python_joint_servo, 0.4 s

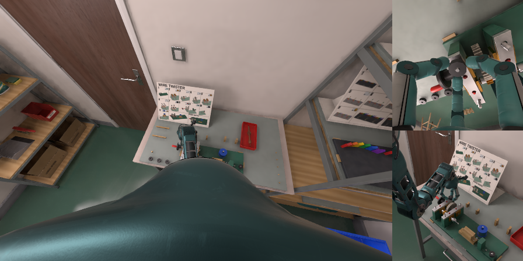R joints -11 6 95 11 -62 163, 470 97 123, 0 0 -100, -90 -44 0, 31, tips 0 -23 151, 21 12 151, -21 12 151. Torso joints 841. Base. Camera 96 5 919, 50 3 -87, 7 -100 0
arm.servo_j([-0.196, 0.100, 1.657, 0.191, -1.080, 2.849])
arm.gripper.move(0.031)
arm.move_thumb(0.000, -0.023, 0.151)
arm.move_index(0.021, 0.012, 0.151)
arm.move_middle(-0.021, 0.012, 0.151)
torso.move(0.841)
base.move(0.000, 0.000, 0.000)

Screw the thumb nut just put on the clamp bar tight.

arm.servo_j([-0.085, 0.199, 1.525, 0.619, -1.405, 2.033])
arm.gripper.move(0.036)
arm.move_thumb(0.000, -0.027, 0.152)
arm.move_index(0.023, 0.013, 0.152)
arm.move_middle(-0.023, 0.013, 0.152)
